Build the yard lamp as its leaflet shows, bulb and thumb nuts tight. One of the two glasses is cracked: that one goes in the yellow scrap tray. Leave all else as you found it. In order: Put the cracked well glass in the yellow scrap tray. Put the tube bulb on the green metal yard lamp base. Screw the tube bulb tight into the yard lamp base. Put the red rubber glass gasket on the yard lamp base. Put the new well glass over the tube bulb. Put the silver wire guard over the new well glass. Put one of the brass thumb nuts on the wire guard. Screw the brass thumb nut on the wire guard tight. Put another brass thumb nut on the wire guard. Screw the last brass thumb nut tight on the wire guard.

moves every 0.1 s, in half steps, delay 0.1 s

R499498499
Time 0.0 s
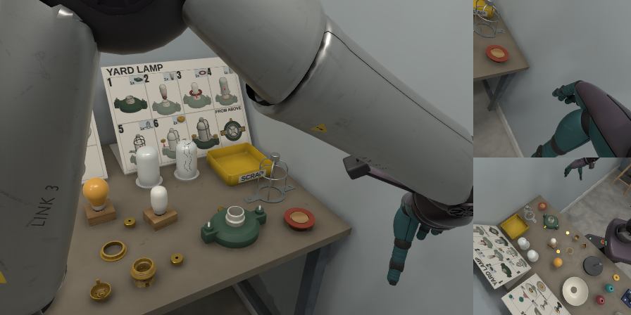C530 R571595350500600500548500588096t515488623i521606624m504606625r487607622l472604602e487501303

hold
Ri501500500r500489501l500498501
Ri502500500m501500500r500458494l502476507
Rm502500500r502436467l506446496
Rr503448447l507438468
Ri501500500r502475456l504462454
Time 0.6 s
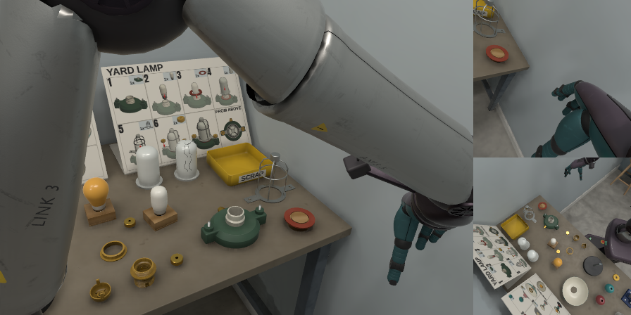C530 R571595350500600500548500588096t515488623i523605624m505606625r488551604l476564606e487501303

Rr501496479l502488462
Rl500500484
Rr500501495l501500495
R493498504l500500498
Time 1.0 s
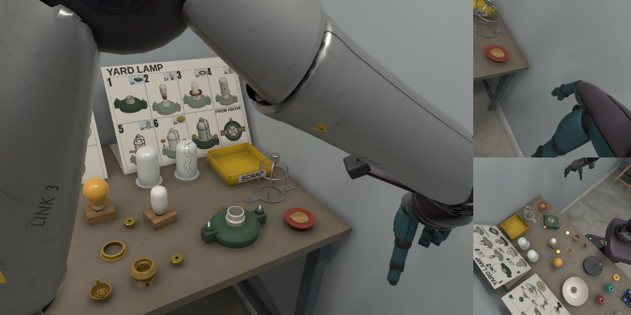C530 R571595350500600500548500588096t515488623i524605624m506606625r490539570l479538561e487501303

R483498514500496500500r500500498
R469498531500494500500r500500499
R456500547500490500500
R445500564500488500500r500501499
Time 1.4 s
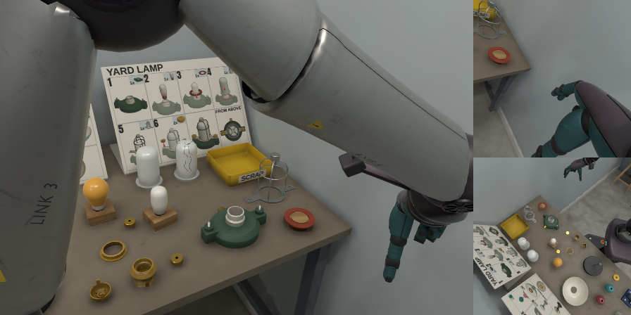C530 R568595353500600500546500589096t515488623i524605624m506606625r490540567l478539560e485500303

R433498575500484500500
R426496582501482499500
R423496585500482500500
R422496586500482500500
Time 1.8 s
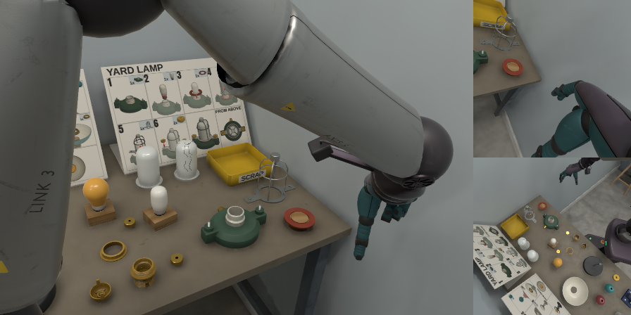C530 R556595367500600500537500593096t515488623i524605624m506606625r490540566l478539560e482498306

R422498586500482500500
R425498583500484500500
R431498575501484501500
R442498561501488501500
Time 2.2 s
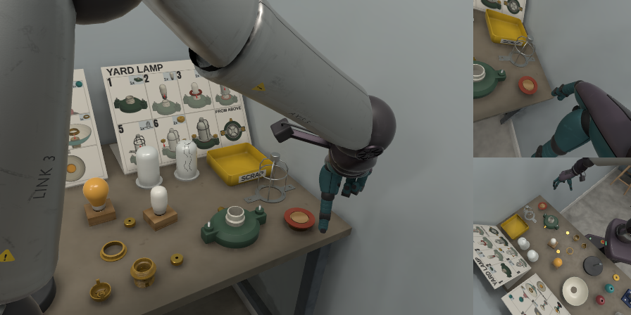C530 R544595381500600500528500596096t515488623i524605624m506606625r490540566l478539560e479498309

R455498548501490499500
R469498531501494499500
hold
hold
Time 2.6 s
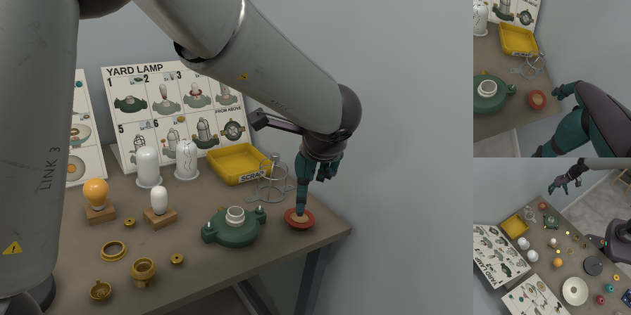C530 R538595388500600500524500597096t515488623i524605624m506606625r490540566l478539560e478498310

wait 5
R500498497
hold
hold
R490498507500498500500
R482498518500494500500t500501500
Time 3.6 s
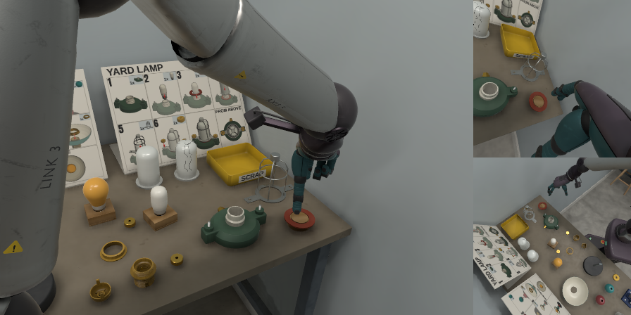C530 R538595388500600500524500597096t515488623i524605624m506606625r490540566l478539560e478498310

R466498534500490500500
R453500547500488500500i500499500
R439500561500484500500m500499500
R429500571500482500500t500501501m500498500
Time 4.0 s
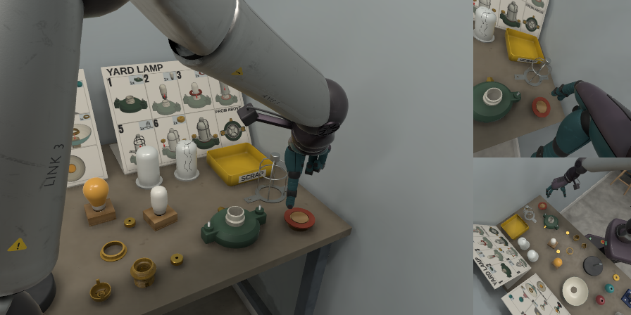C530 R531595395500600500517500598096t515489623i524604624m506606625r490540566l478539560e477498313

R423498576500480500500
R422498578500482500500i500499501m500498500
R422496578500480500500
R423496579500480500500t500502501i500498501m500498500
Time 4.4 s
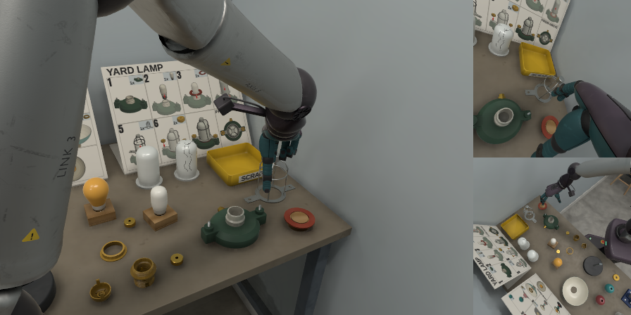C530 R520595406500600500508500600096t515490624i524604625m506604625r490540566l478539560e476499317

R422498580501480501500
R423500579501480501500t500502501i500499500
R429500573503482500500t499500500i500499500
R436498564501484499500t500501500i500501499
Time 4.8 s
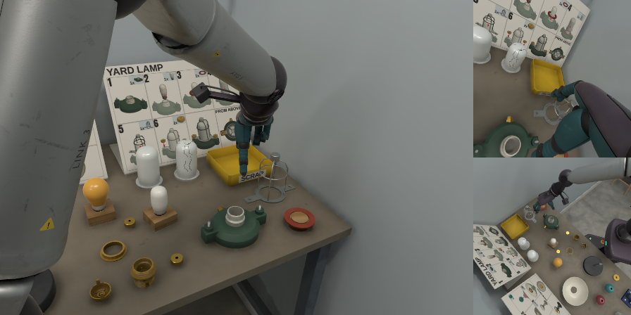C530 R508595419500600500496500600095t515492624i523601626m506602625r490540566l478539560e477501324

R449498551501488499500t500501500i500502499
R463498537500490500500t501500500
R479498521t500499500
hold
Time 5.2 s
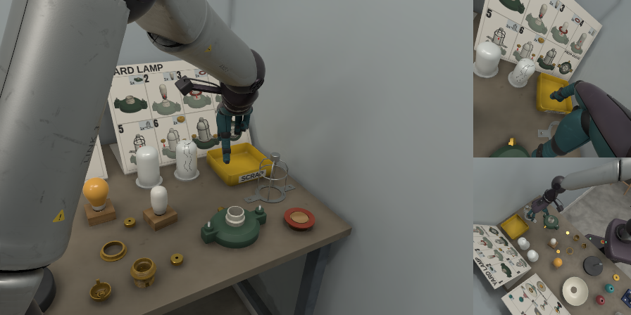C530 R500595428500600500489500599092t515492624i523597627m506602625r490540566l478539560e476502328

hold
hold
hold
R494500508t500503500i501505498m500499500
R484500521500498500500t500507501i500503499m500496500r500500498l501500498
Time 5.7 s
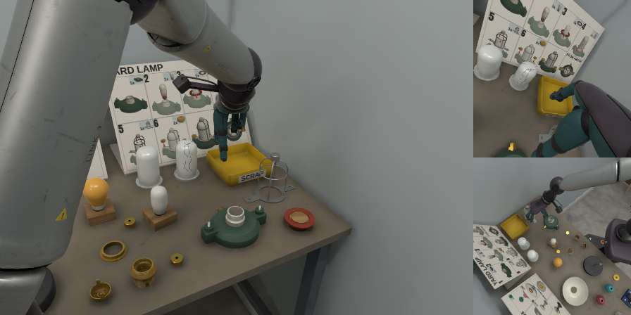C530 R499595429500600500488500599093t515492624i523597627m506602625r490540566l478539560e476503329

R470502538500496500500t500503501i500505499m500498500r500500499l501500500
R459504552500494500500t500508502i500501500m500495501r500500498l500501498
R449504568500492500500t500497499i501504498m501501500r500500501l500500501
R442506578500492500500t500497499i501501499m501500500
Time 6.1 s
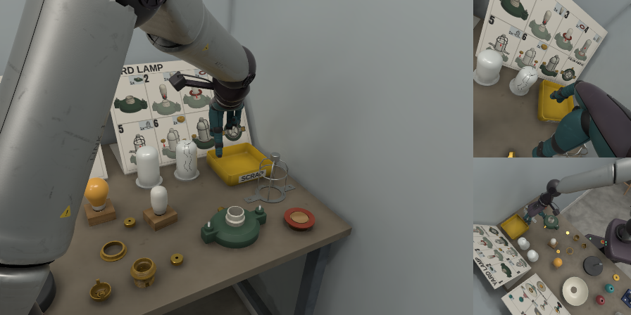C530 R494595435500600500486500599084t515499626i523599627m506598626r490540565l479539558e476505335

R436506583500492500500t500499500i500502500m500498500r500500501l500500501
R433506586501492499500t500499500i500502499m500499500
R433508586503490500500
R435510585503490500500t500499499i500500499
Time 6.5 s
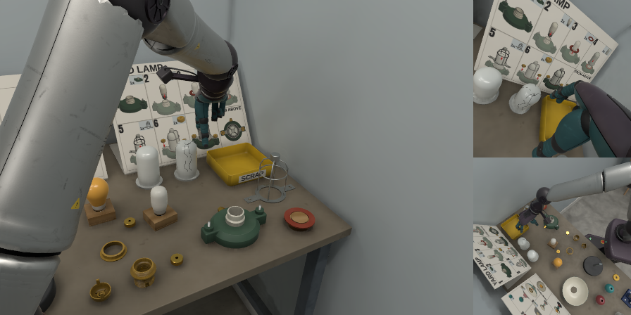C530 R483597451500600500481500598087t515496625i523599626m506598626r490540566l478539559e473511345

R445524572t500506501i500499501m500495500r500500499
R456540558500494500500t500500499i500498500m500499500r500500501
R473566535t500506501i500496501m500496500r500500499
R486586517t500498499i500499499m500502500r500500501
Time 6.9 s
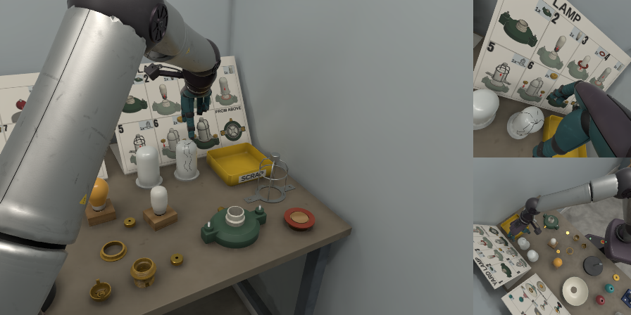C530 R475601461500600500477500597083t515498625i523597626m506596626r490540566l478539559e471518355

R494594506t500504501i500501500m500498500r500500499
R499588501t500497499i500501499m500502500r500500501
R500570500
R500552497
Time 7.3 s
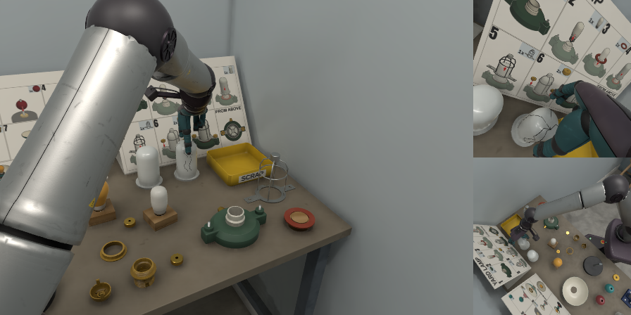C530 R474616463500600499477501597082t515499625i523597626m506596626r490540566l478539559e474524360

R500530497
hold
hold
hold
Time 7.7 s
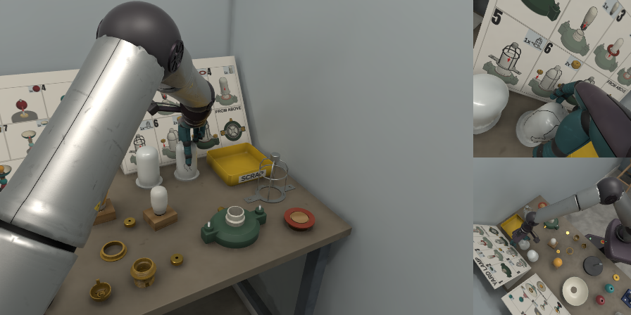C530 R474621463500600500477500597085t515497624i523597625m506597626r490540566l478539559e474526361

hold
Rt500505500i500495500m500495500
hold
Rt500505500i500495500
Rt500505500i500495500m500495500
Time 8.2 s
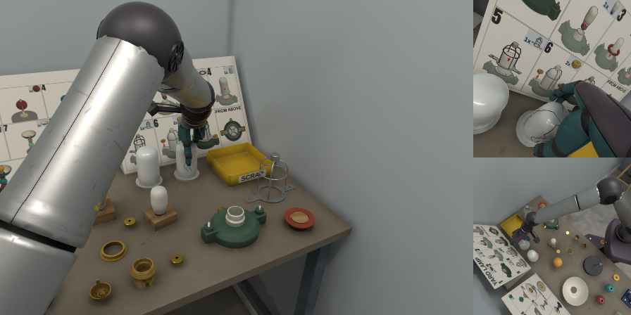C530 R474621463500600500477500597074t515502624i523591625m506592626r490540566l478539559e474526361

Rt500505500i500495500m500495500
Ri500495500m500495500
Rt500504500i500495500m500495500
Rt500504500i500495500m500495500
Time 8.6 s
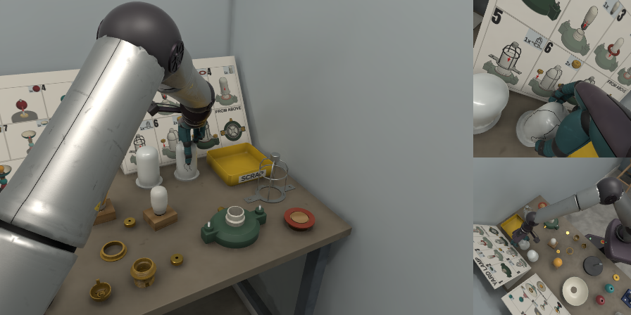C530 R474621463500600500477500597064t515507624i523586625m506586626r490540566l478539559e474526361

Rt500504500i500495500m500495500
Rt500499500i500495500m500495500
Rt500499500i500495500m500495500
Ri500495500m500495500
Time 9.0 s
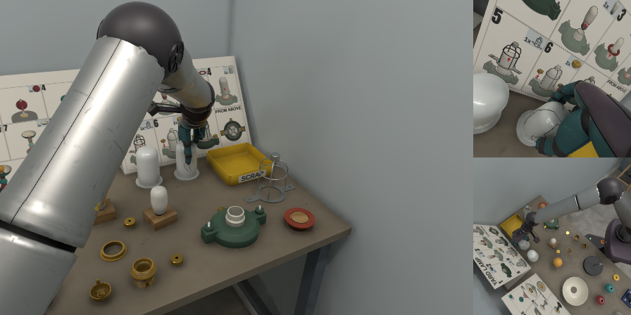C530 R474621463500600500477500597056t515508624i523579625m506579626r490540566l478539559e474526361

Ri500495500m500494500
Ri501500500m500494500
Ri500501500m500494500
Rt500505500i500498500m500499499r500500499
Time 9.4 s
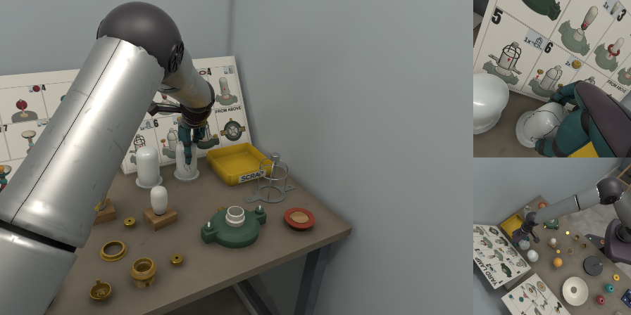C530 R474621463500600500477500597055t515506624i524578625m506575626r490540566l478539559e474526361

Rt500512499i499495499m500497498r500500497l501500498
Rt501518499i499492499m500495498
Rt501516499m500494498r500500497l501500497
Rt501516499i500491499m500491498r500500497
Rr500500497l501500498
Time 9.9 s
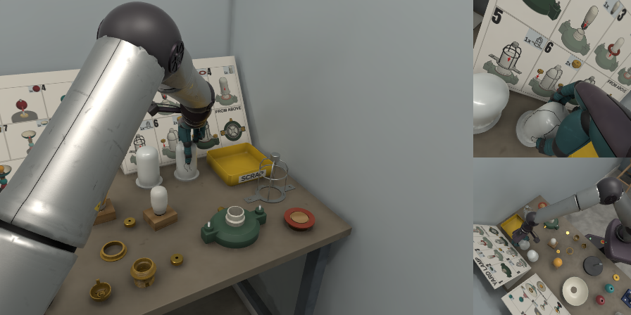C530 R474621463500600500477500597051t515509624i523576625m506576625r490540563l479539557e474526361

Rr500500497l500500498
hold
Rr500500497l500500498
R500496497
R500488497r500501497l500501498e492496500
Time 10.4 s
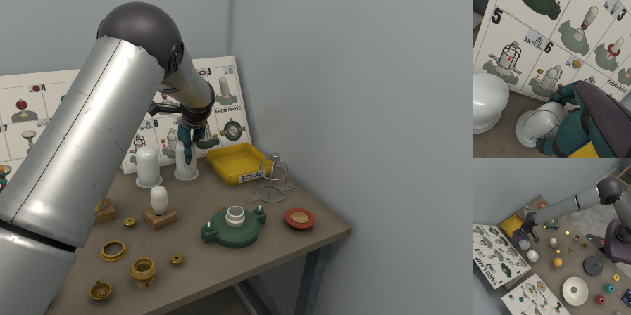C530 R474621463500600500477500597051t515509624i524575625m506575625r490540559l479539553e474526361

R500476497
R500456497
R501442499r499501499l500501499
R504428499
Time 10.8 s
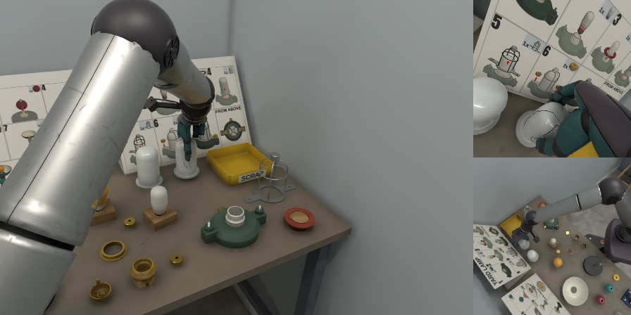C530 R474616463500600500477500597051t515509624i524575625m506575625r490541557l478541552e473523359

R511426500
R528438506500506500500r500502499l500501499
R547458510500512500500
R566476519500516500500
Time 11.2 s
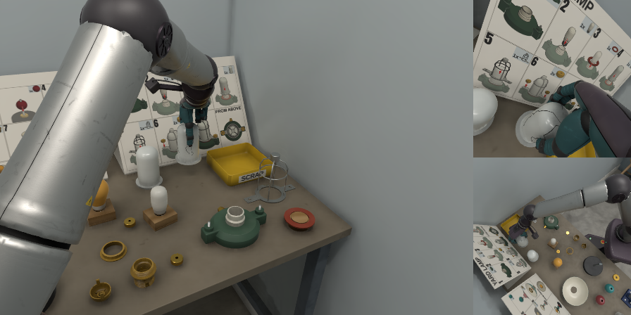C530 R477606464500600500479500598051t515509624i524575625m506575625r490543556l478542551e472521357

R578488521500518500500
R583494521500518500500
R585498523500520500500
R585496523501520499500
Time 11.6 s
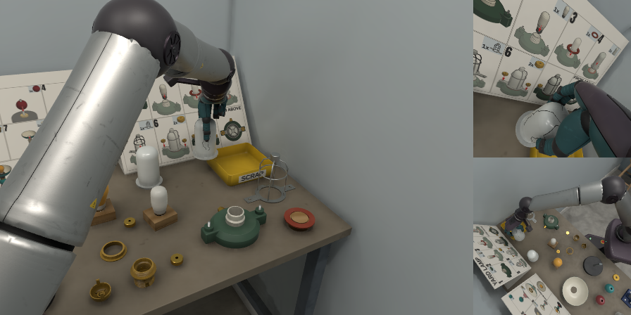C530 R492605469500600499491501600051t515509624i524575625m506575625r490543556l478542551e474525360

R585496523503520500500
R585498523501520499500
R581500521500520500500
R569514519500516500500
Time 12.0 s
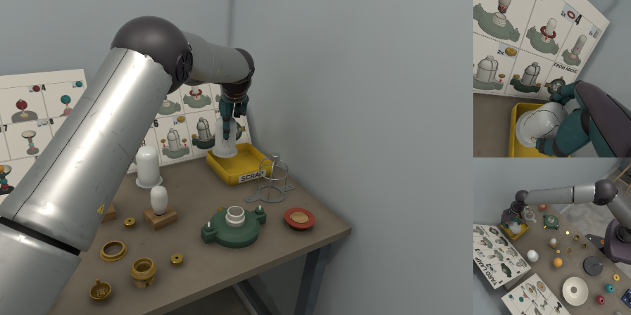C530 R505606473500600500502500600051t515509624i524575625m506575625r490543556l478542551e478532364

R552528513500512500500
R533544507
R517552503
R506548500
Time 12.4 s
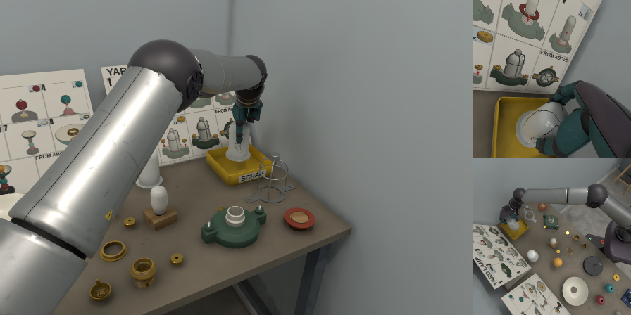C530 R511612474500600499506501600051t515509624i524575625m506575625r490543556l478542551e480539367

R501538499
R500522497
hold
hold
